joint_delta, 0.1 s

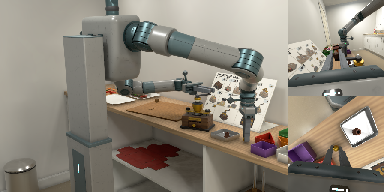R joints 61 66 -91 101 71 -66 -99, 506 -448 24, 0 0 -100, 66 75 0, 24. L joints 35 15 -49 80 121 -49 96, 591 -142 204, -2 -100 0, -100 2 0, 22. Torso joints 879. Base. Camera -842 -1400 607, 59 78 -22, 79 -61 -3

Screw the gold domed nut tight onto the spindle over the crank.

R506504503508504490501486 L500500500500500500500487 B500500500
